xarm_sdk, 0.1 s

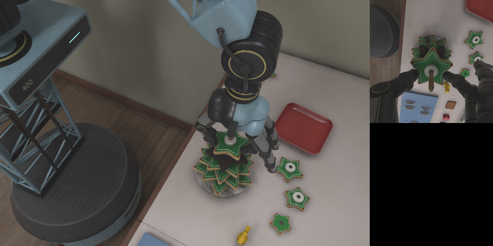R 702 -13 182, 0 0 -100, 100 9 0, 52, tips 0 -39 176, 30 98 176, 0 36 178, -30 100 174. Camera 746 -380 759, -23 54 -81, 92 39 0
arm.set_servo_cartesian([702.0, -13.3, 181.6, -179.9, 0.1, 95.3])
arm.set_gripper_position(288)
arm.move_thumb(0.0, -39.3, 175.9)
arm.move_index(30.3, 97.8, 175.5)
arm.move_middle(0.0, 35.6, 178.0)
arm.move_ring(-30.3, 100.5, 174.0)

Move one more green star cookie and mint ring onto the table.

arm.set_servo_cartesian([702.1, -13.2, 196.5, -179.8, 0.1, 95.3])
arm.set_gripper_position(205)
arm.move_thumb(0.0, -28.7, 174.0)
arm.move_index(30.3, 96.8, 175.5)
arm.move_middle(0.0, 19.9, 174.8)
arm.move_ring(-30.3, 97.5, 175.0)
